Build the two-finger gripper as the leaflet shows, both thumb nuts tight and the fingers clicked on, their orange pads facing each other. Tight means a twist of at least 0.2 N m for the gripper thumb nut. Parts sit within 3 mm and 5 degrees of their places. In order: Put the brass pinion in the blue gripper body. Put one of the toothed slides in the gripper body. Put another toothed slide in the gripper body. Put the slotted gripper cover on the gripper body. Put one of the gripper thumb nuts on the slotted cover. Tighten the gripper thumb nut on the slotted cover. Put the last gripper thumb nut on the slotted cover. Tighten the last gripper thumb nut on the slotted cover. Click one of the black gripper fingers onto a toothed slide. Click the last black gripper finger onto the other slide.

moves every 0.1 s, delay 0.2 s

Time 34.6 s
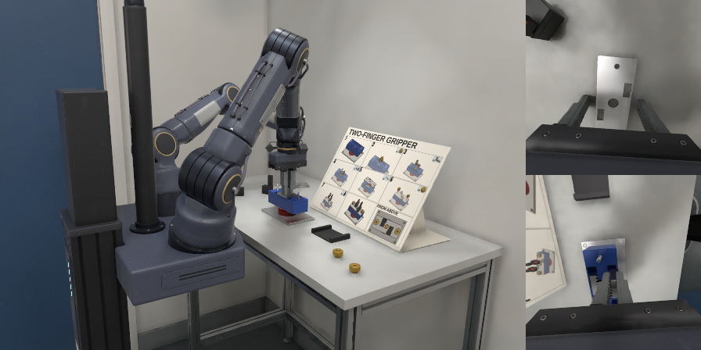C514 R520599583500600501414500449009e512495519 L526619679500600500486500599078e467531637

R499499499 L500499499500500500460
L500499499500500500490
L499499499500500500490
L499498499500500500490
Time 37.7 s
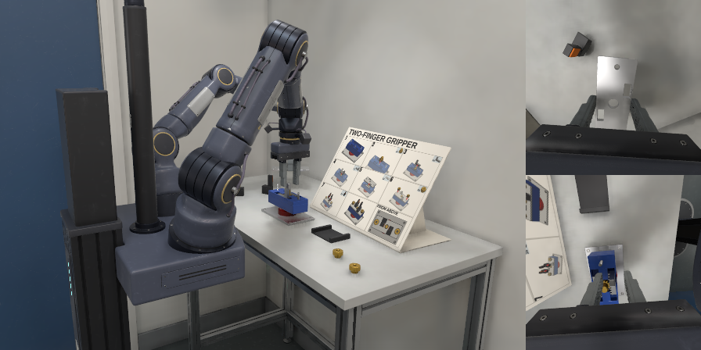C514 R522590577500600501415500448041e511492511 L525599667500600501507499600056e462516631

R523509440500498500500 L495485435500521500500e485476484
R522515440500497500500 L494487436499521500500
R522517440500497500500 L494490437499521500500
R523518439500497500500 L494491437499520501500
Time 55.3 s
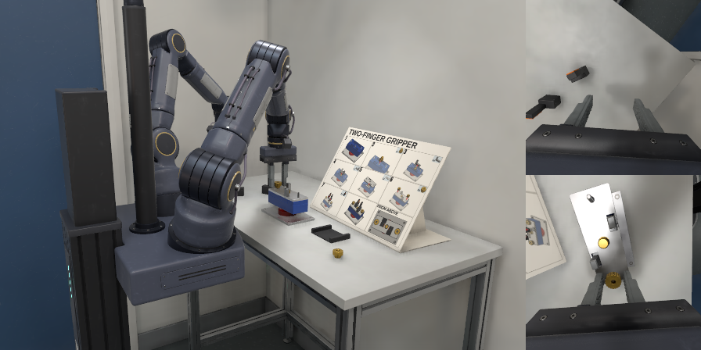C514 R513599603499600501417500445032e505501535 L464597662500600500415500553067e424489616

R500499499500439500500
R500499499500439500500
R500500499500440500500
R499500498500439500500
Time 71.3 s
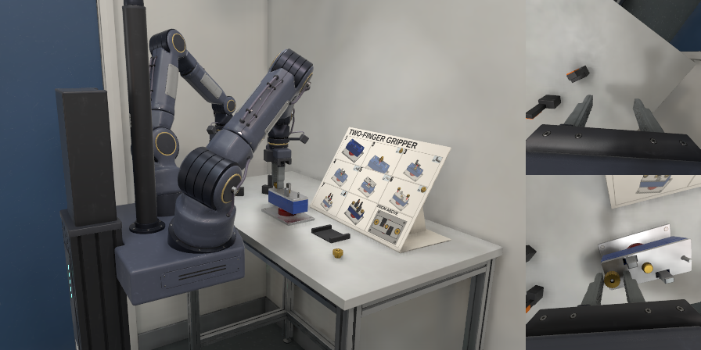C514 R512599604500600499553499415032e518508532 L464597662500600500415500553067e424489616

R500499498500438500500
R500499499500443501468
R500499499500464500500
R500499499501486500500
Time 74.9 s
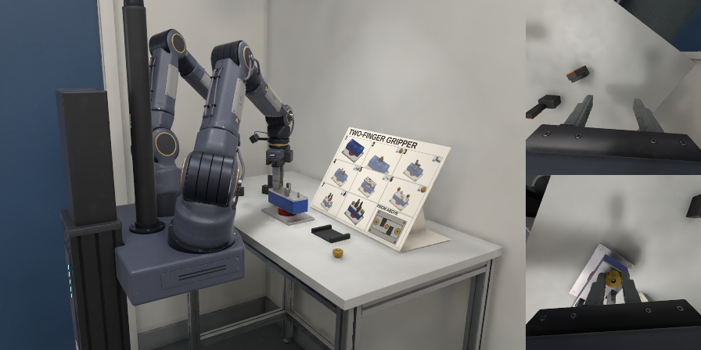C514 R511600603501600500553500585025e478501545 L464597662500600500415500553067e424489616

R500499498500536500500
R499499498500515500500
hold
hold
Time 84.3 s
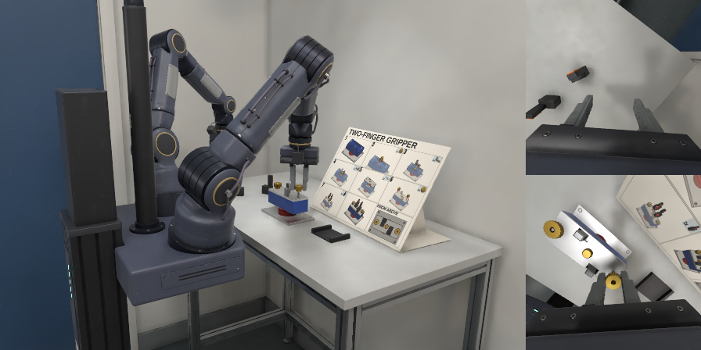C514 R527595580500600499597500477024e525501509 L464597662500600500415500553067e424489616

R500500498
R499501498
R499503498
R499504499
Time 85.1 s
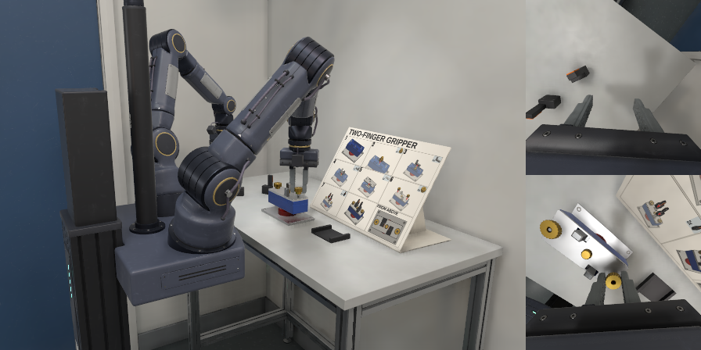C514 R526597580500600499597500477024e525502510 L464597662500600500415500553067e424489616

hold
hold
hold
R500501499
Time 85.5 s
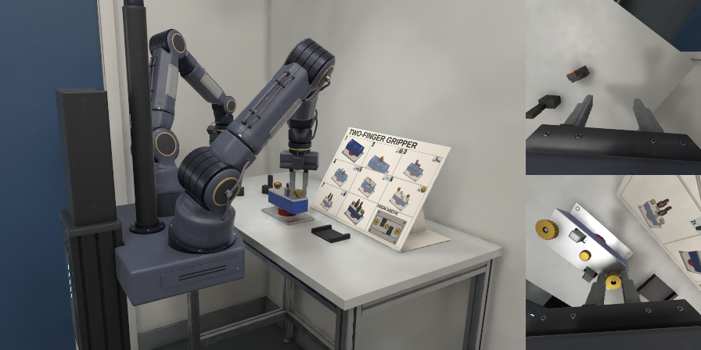C514 R526598580500600499597500477024e526502510 L464597662500600500415500553067e424489616

R500502499500504500500
R500502499500524500500
R501502499500546500500e487492507
R501502498500559500500e483489508
R501502498500563500500
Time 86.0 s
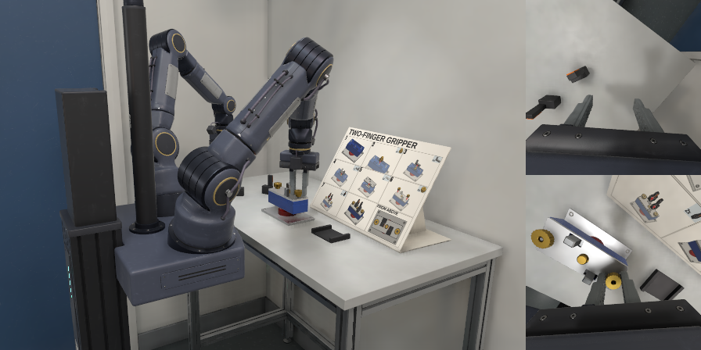C514 R527598580499600499585500448024e523500511 L464597662500600500415500553067e424489616

R500502497500563500500
R500502497500561500500
R500502497500561500500
R500502497500563500500
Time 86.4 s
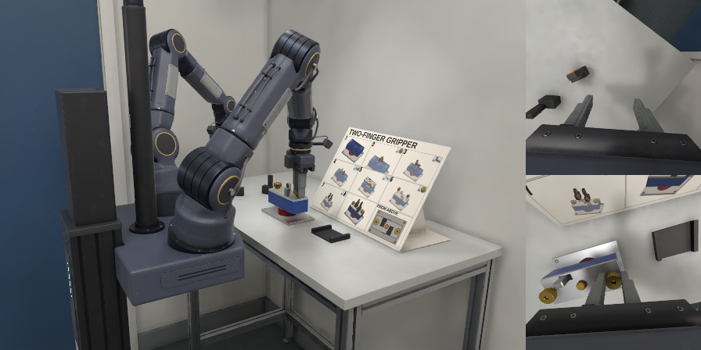C514 R528598579499600500514500401024e517496514 L464597662500600500415500553067e424489616

R499502497500564500500
R499502497500563500500
R498503497500562500500e479494512
R498503497500562500500
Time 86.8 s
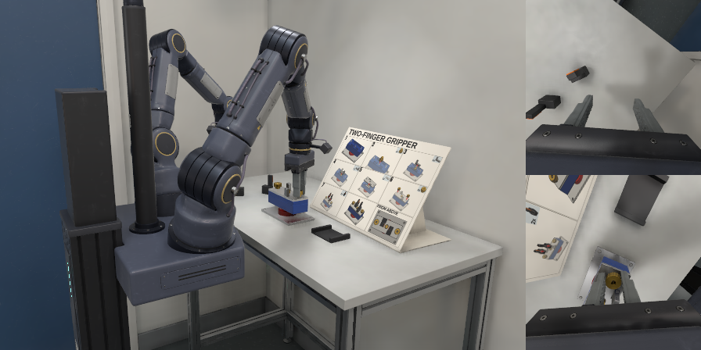C514 R528599578499600501432500426024e510493517 L464597662500600500415500553067e424489616

R498503497500561500500
R498503497500562500500
R498503498500563500500
R498503498500562500500
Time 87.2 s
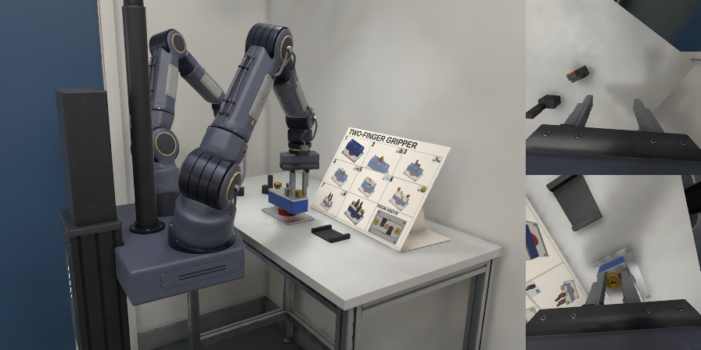C514 R528599577500600501400500506024e501491522 L464597662500600500415500553067e424489616

R498503498500561500500
R499503498500561500500e478502516
R499503499500562501500e477504517
R499503499500563500500
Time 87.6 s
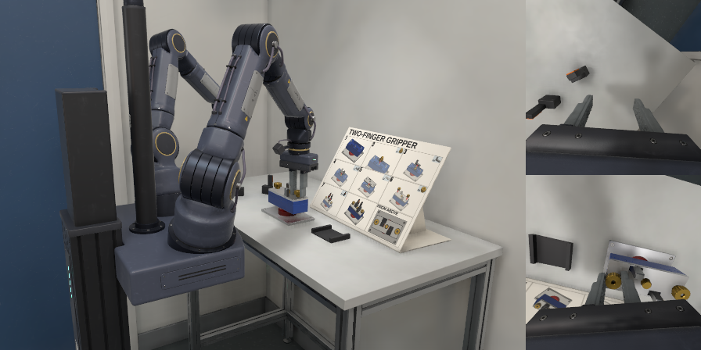C514 R527599577501600501440500580024e493491527 L464597662500600500415500553067e424489616

R499503499500561500500
R499503499500563500500
R500503499500563500500
R500503499500562500500
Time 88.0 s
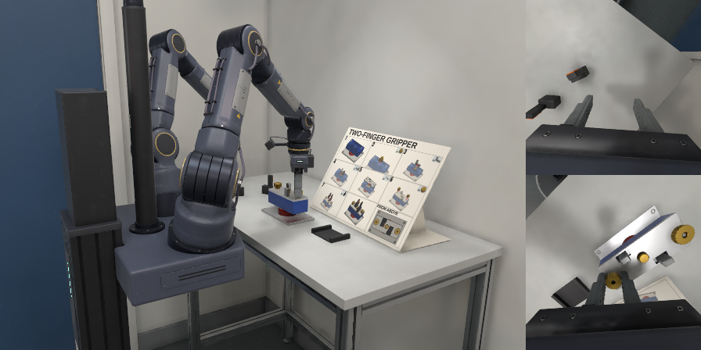C514 R526599578501600500524500597024e484493533 L464597662500600500415500553067e424489616

R500503499500562500500
R500503498500562500500
R501503498500562500500
R501503498500562500500e478516520
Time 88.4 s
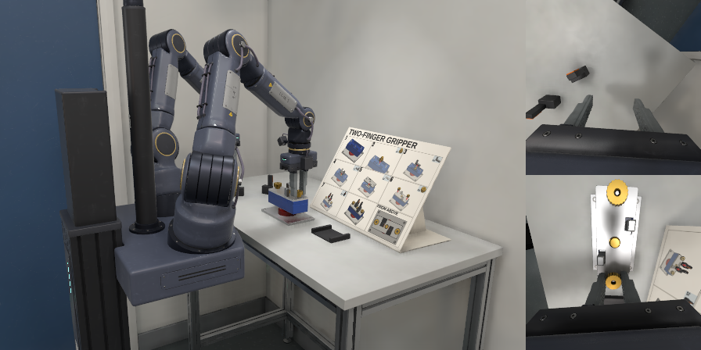C514 R526599579501600499590500544024e475496539 L464597662500600500415500553067e424489616

R501503498500562500500
R501503498500559500500
R500503498500537500500
R500503498500515500500
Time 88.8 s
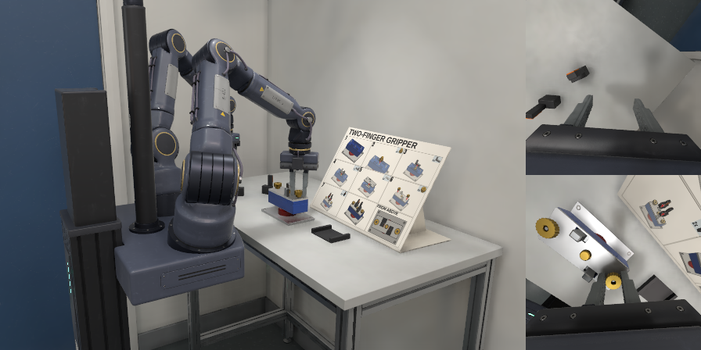C514 R527599580500600499592500460024e467502546 L464597662500600500415500553067e424489616

R500502498500503500500
hold
hold
R500503498500500500514
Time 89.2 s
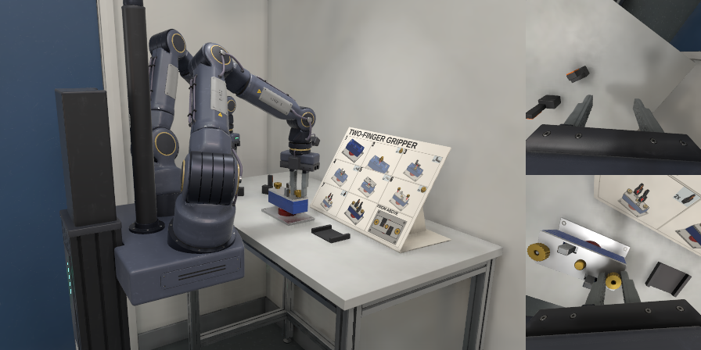C514 R527599580499600499586500448024e466503547 L464597662500600500415500553067e424489616

R500503498500500500508
hold
hold
hold
hold
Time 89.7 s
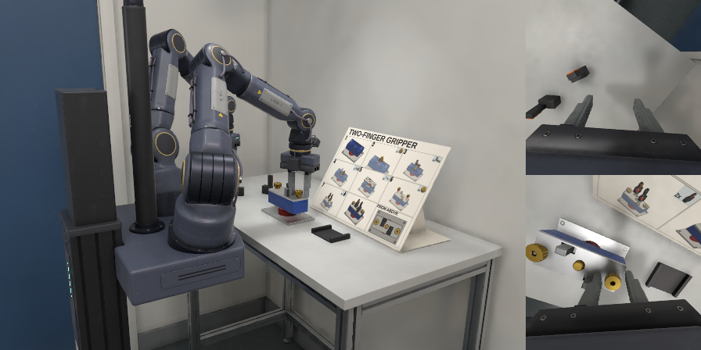C514 R527600579499600499585500448038e466503548 L464597662500600500415500553067e424489616

R499499499500496500500
R499499499500476500500
R499499498500453500500
R500499497500442500500
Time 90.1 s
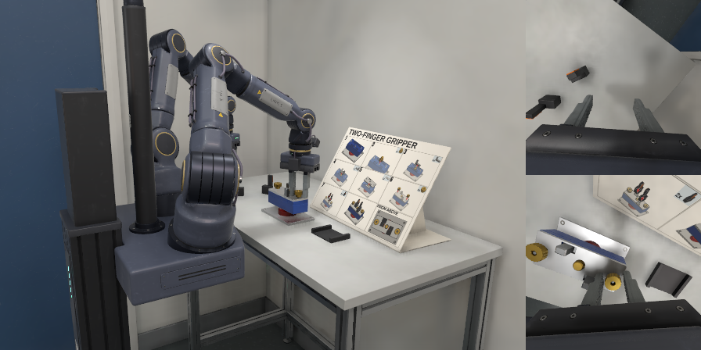C514 R527600579499600499588500453032e467502546 L464597662500600500415500553067e424489616

R499499498501440500500
R499499498501439500500e519489486
R499499498500439500500
R500499498500439500500
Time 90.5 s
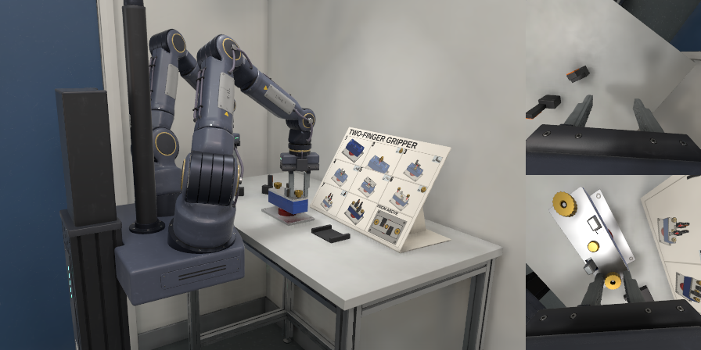C514 R526599579500600499594500533032e475496540 L464597662500600500415500553067e424489616

R500498499500439500500
R500499499500439500500
R500499499500440500500
R500499499500440500500
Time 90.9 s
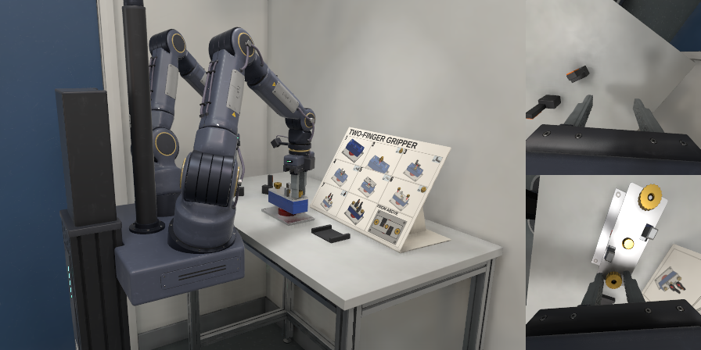C514 R526599577501600499544500590032e482493535 L464597662500600500415500553067e424489616

R500499499500439500500
R500499499500439500500
R500499498500438500500
R499499498500440500500e519500490
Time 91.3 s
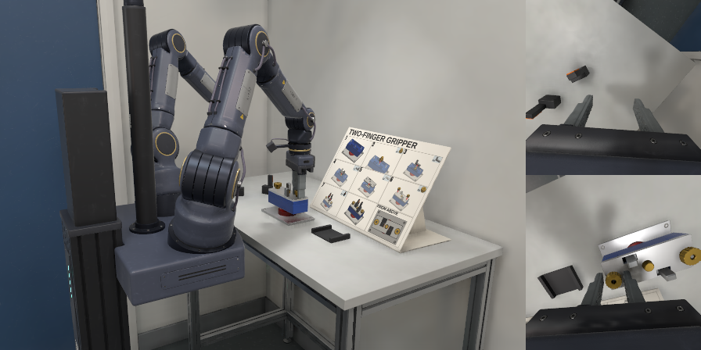C514 R527599577501600500450500586032e493491527 L464597662500600500415500553067e424489616

R499499498500440500500e518502491
R499499499500438500500e519503490
R500499499500438500500e520504490
R500499499500440500500
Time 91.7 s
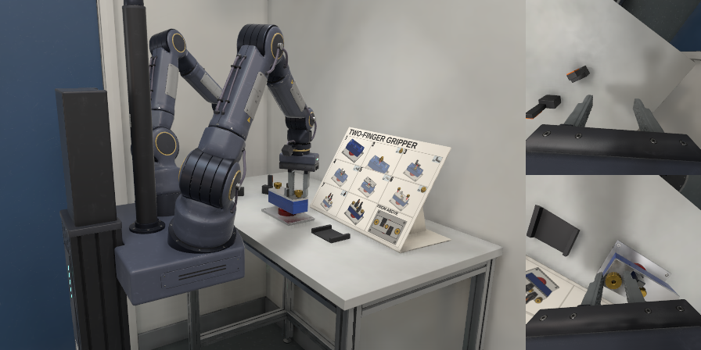C514 R528599577501600501404500528032e499491524 L464597662500600500415500553067e424489616

R500499499500439500500
R499499499500439500500
R499499499500438500500
R499499498500440500500
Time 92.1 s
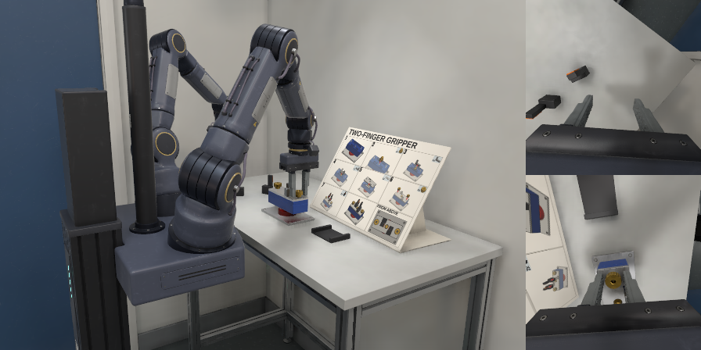C514 R528599578499600501425500434032e509493518 L464597662500600500415500553067e424489616

R499499498500440500500
R500499499500438500500
R500499500500438500500e515508494
R500500499500438500500e515509494
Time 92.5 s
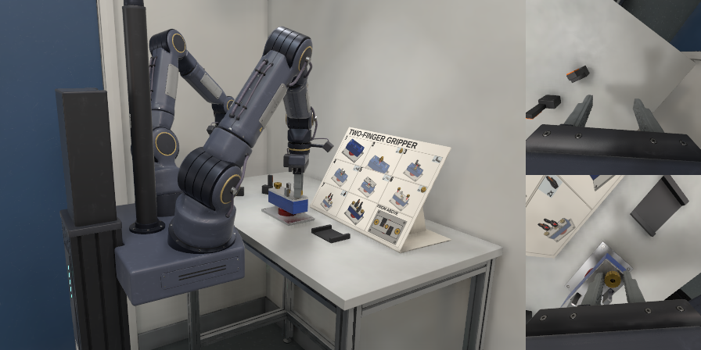C514 R527599579499600500501500400032e517496514 L464597662500600500415500553067e424489616

R499500499500439500500e515509494
R500499498500439501500e516510494
R500499499500443501468e515510494
R499500499500463500500
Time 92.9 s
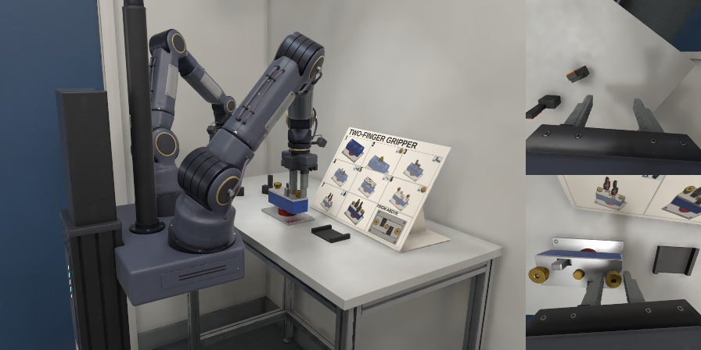C514 R527599579500600499578499438032e523500511 L464597662500600500415500553067e424489616

R499500499
hold
hold
hold
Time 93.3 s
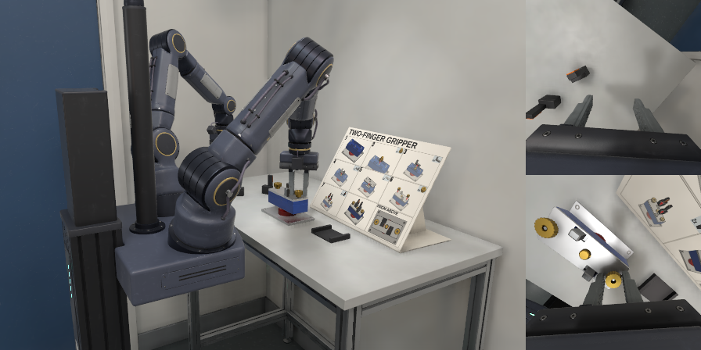C514 R526599579500600499597500477025e525501510 L464597662500600500415500553067e424489616

R499499498500504500500
R499499498500524500500
R500499498500547500500
R500499498500560500500
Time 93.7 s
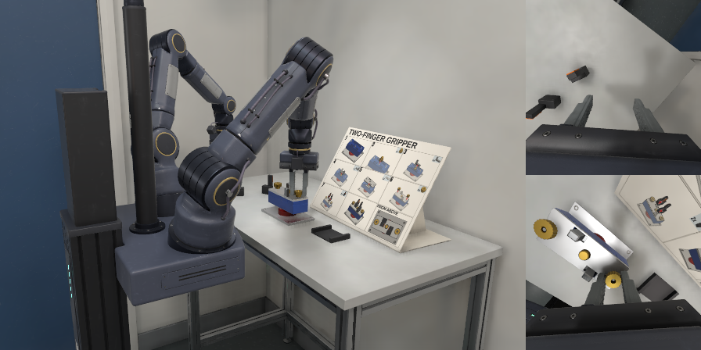C514 R526599579500600499594500465025e524501511 L464597662500600500415500553067e424489616

R499500498500562500500
R499500498500561500500
R499500498500562500500
R499500498500560500500
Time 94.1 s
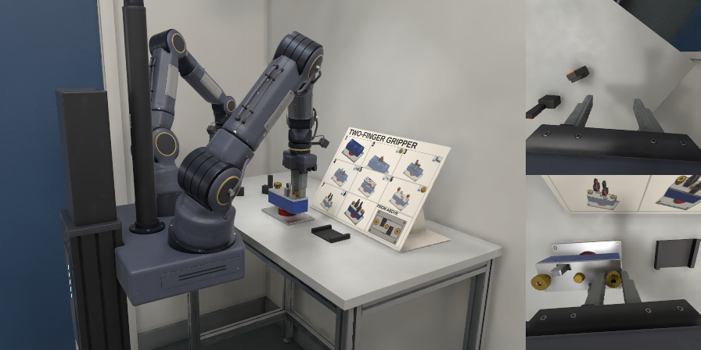C514 R527599579499600499533500406025e518497513 L464597662500600500415500553067e424489616

R499500498500561500500
R499500498500562500500
R500500498500562500500e480493512
R500500498500561500500
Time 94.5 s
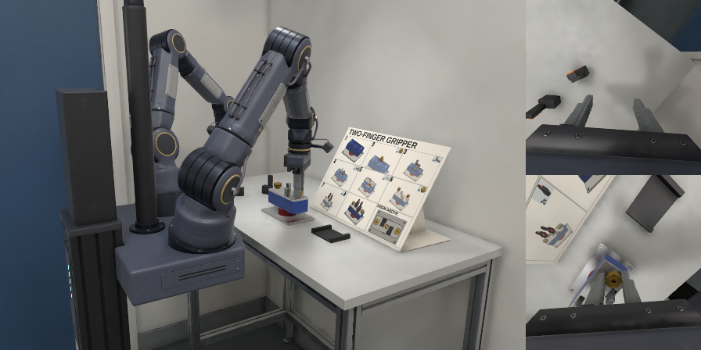C514 R528599579499600501449500414025e512494516 L464597662500600500415500553067e424489616

R500500498500562500500
R500500498499562500500
R500500498499562500500
R500499498500561500500
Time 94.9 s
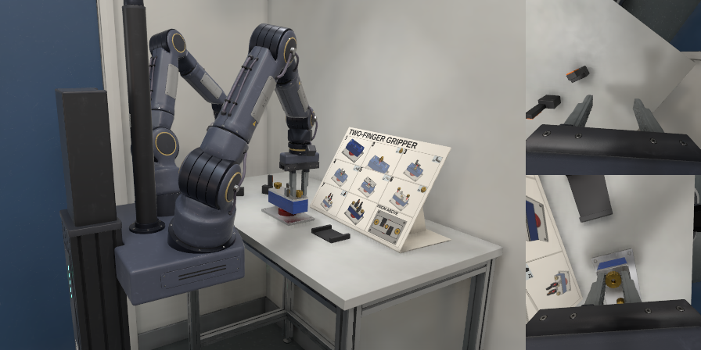C514 R528599578499600501401500484025e504492521 L464597662500600500415500553067e424489616

R500499499500562500500
R500499498500561500500
R500499498500561500500e477501515
R500500498500561500500
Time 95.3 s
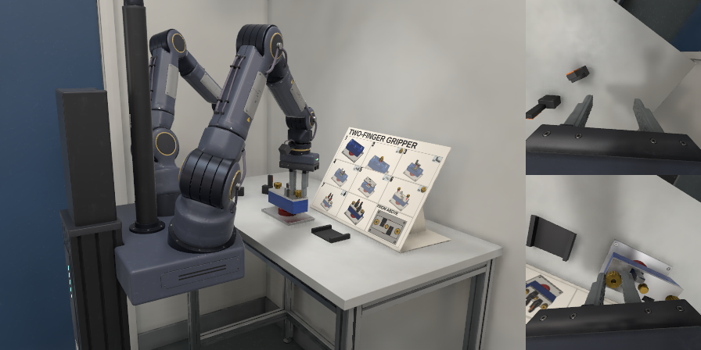C514 R527599577500600501418500557025e498491524 L464597662500600500415500553067e424489616

R500500498500561500500
R500500498499561500500
R500500498499561500500
R500499498500561500500
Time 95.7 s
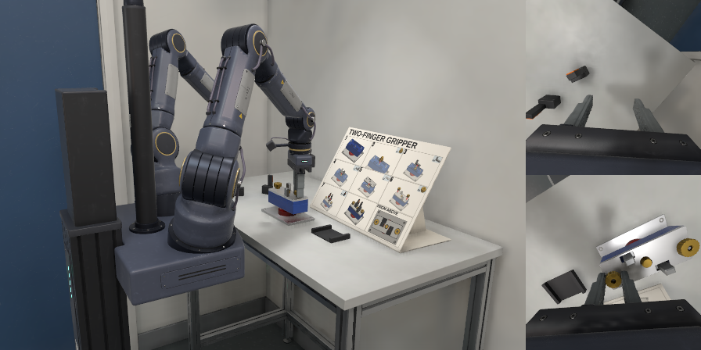C514 R526599577501600500503500600025e487492532 L464597662500600500415500553067e424489616

R500499498500562500500
R500499498499560500500
R500500498499561500500
R500500498499561499500e475514518
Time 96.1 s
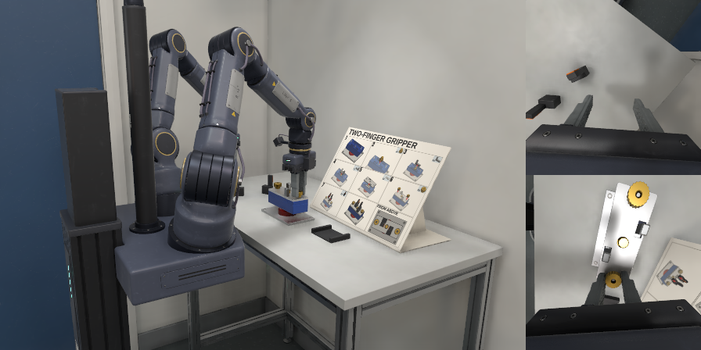C514 R526599578500600500579500561025e478495537 L464597662500600500415500553067e424489616

R500500497499562499500e475516519
R500500497500560500500e478516517
R500500498500557500500
R500500498499538500500
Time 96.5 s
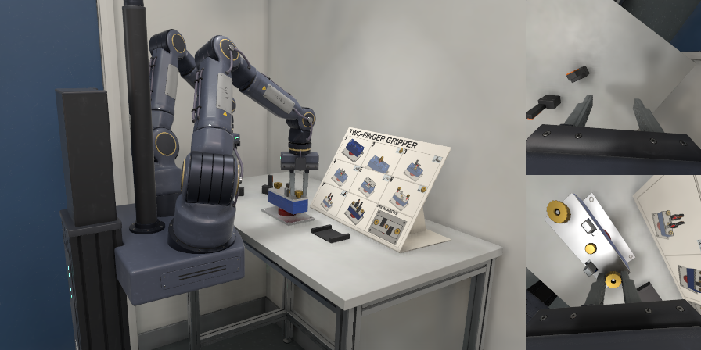C514 R526599579500600499599500490025e471499543 L464597662500600500415500553067e424489616

hold
hold
hold
R500500498500500500514
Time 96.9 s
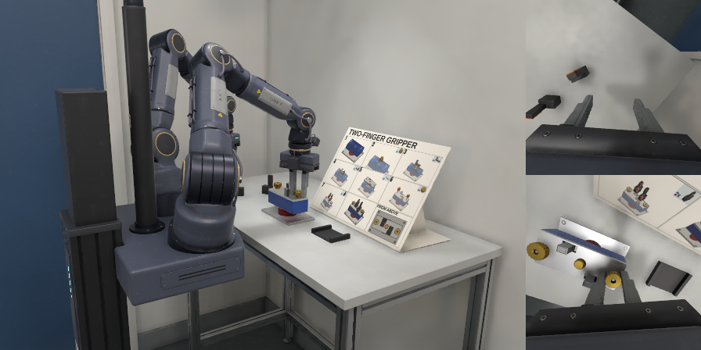C514 R527599579499600499585500448025e466503547 L464597662500600500415500553067e424489616

R500500498500500500507
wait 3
R499499499
R499499499500487499500
R499499499500463500500
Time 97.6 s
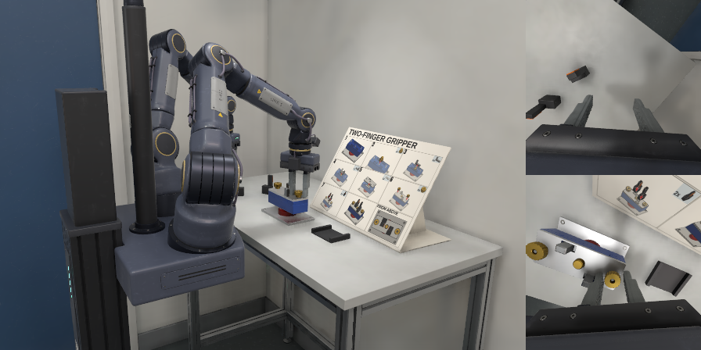C514 R527599579499600499585500448032e466503547 L464597662500600500415500553067e424489616

R499499499500446500500
R500499499501440500500
R500499498500440500500
R500499498500438500500
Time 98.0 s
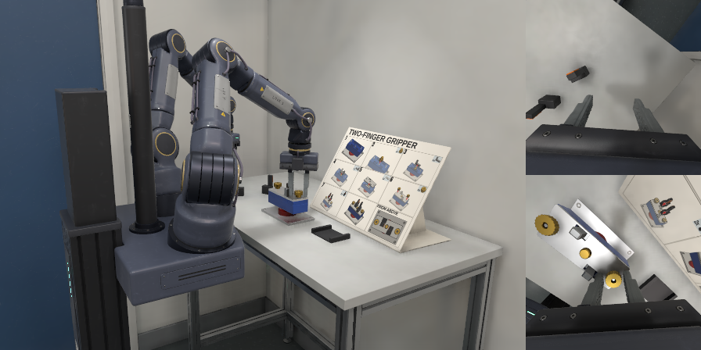C514 R526599579500600499600500500032e472498542 L464597662500600500415500553067e424489616

R500499499500439500500
R500499499500439500500e520492487
R500499499500439500500e520494488
R499499499500440501500e521495487
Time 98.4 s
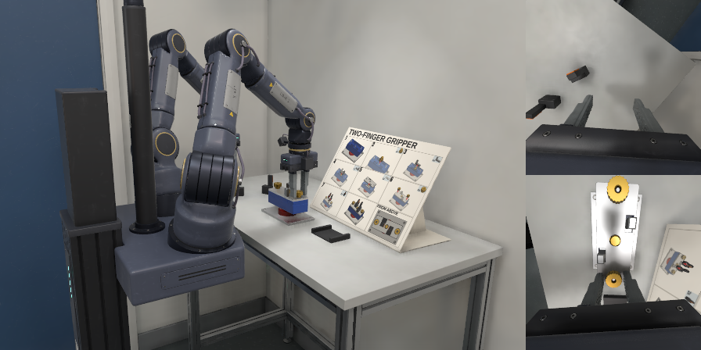C514 R526599578501600499563500578032e481494535 L464597662500600500415500553067e424489616

R499499499500438501500
R500499499500438500500
R500500498500439500500
R500500498500439500500
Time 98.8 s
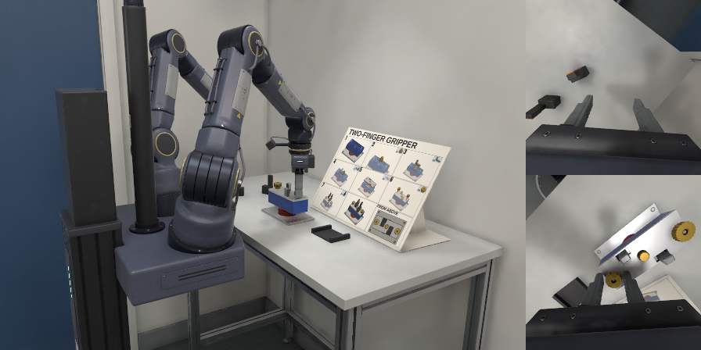C514 R527599577501600500481500598032e490492529 L464597662500600500415500553067e424489616

R500499499500439500500
R500499499500438500500
R500499499500440500500
R499500499500440501500
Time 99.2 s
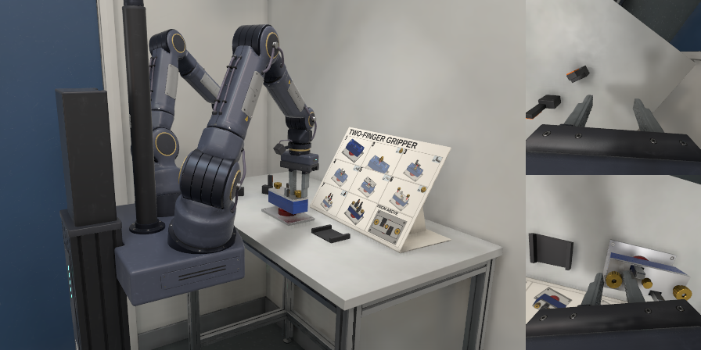C514 R528599577501600501412500547032e499491524 L464597662500600500415500553067e424489616

R499500498500440501500e517503491
R500499498500438500500
R500499498501438500500
R499500499500438500500
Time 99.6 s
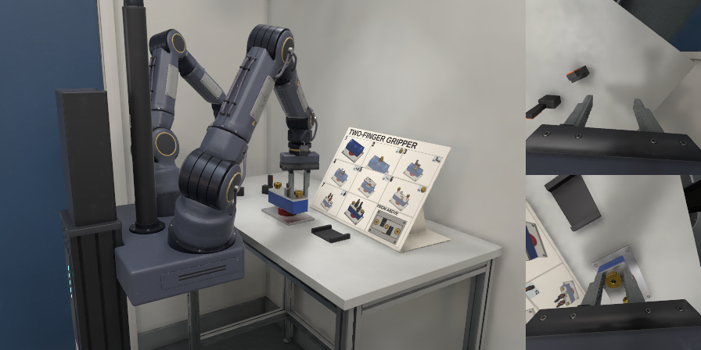C514 R528599578499600501407499463032e506493520 L464597662500600500415500553067e424489616

R499500499500439500500
R499500499500439500500
R500499498500439500500
R500500498500439500500
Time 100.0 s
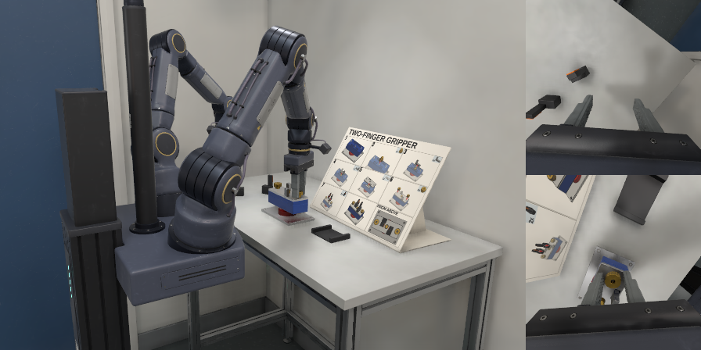C514 R528599579499600500459500409032e512494516 L464597662500600500415500553067e424489616

R500499499500438500500
R499499499500438501500e515508494
R499499499501440501500
R499500499501440500500
